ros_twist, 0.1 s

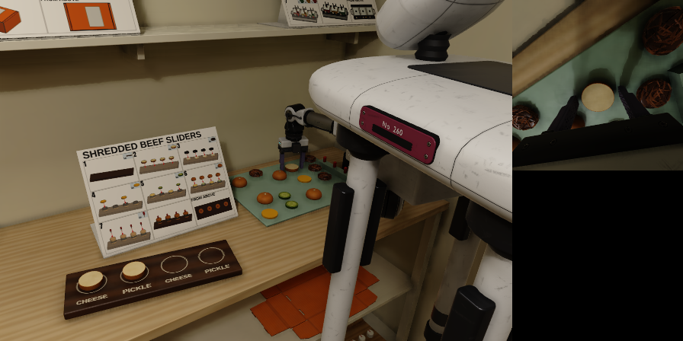R 895 -113 24, 1 0 -100, -10 -99 0, 73. Base. Camera -354 518 673, 84 -32 -43, -35 -94 2

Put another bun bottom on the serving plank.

twist: {linear: {x: 0.000, y: 0.000, z: 0.000}, angular: {x: 0.00, y: 0.00, z: 0.00}}
gripper: {position: 0.052}
cmd_vel: {linear: {x: 0.000, y: 0.000}, angular: {z: 0.00}}
